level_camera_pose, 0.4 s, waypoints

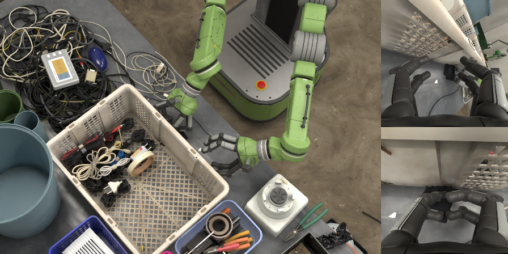R -60 1763 779, -49 69 -53, -73 0 68, 0, tips 0 0 147, 18 11 108, -18 11 108, -18 -11 108. L 80 1704 663, -93 38 0, -31 -77 56, 60, tips 18 38 147, 18 -38 147, -18 -38 146, -18 38 146. Camera 1795, 1 91 41, 100 -1 0
R485941445451569447427500568000t500500500i500500500m500500500r500500500 L520926416407538500469423556060t500500500i500500500m500500500r500500500

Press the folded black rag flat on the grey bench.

R483933454451569447426500568000t501500500
